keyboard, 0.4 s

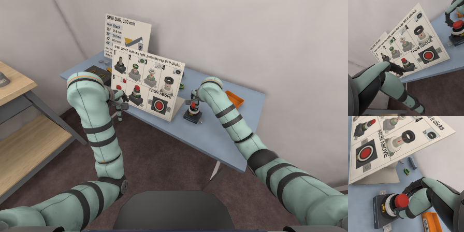R 102 502 459, 0 100 0, -14 0 99, 35, tips 13 13 105, 18 61 106, 3 60 106. L -194 400 342, 0 100 0, 0 0 -100, 81, tips 13 10 103, 18 -89 104, 3 -90 105. Base. Head 0 50. Camera 1464, 0 79 61, 100 0 0

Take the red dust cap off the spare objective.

R> x22 thumb 3 32 -11 index -1 -24 -9 middle 0 -11 -5
